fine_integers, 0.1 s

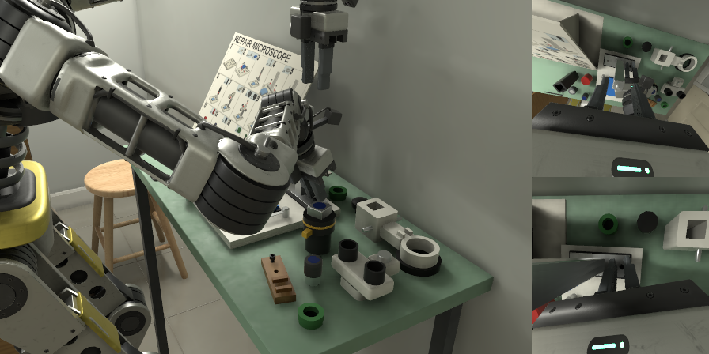R 490 -135 44, 42 15 -89, 33 -94 0, 13. L 505 -91 251, 0 0 -100, 8 -100 0, 40. Base. Camera 78 -847 484, 36 82 -44, 92 -40 -1
49034,-13543,4353,-29421,-5025,-6947,1333,50533,-9064,25070,31383,1316,-20,3986,0,0,0

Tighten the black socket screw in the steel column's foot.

49001,-13594,4276,-29427,-5026,-6941,2333,50531,-9067,25065,31383,1318,-22,3986,-10,-6,-3
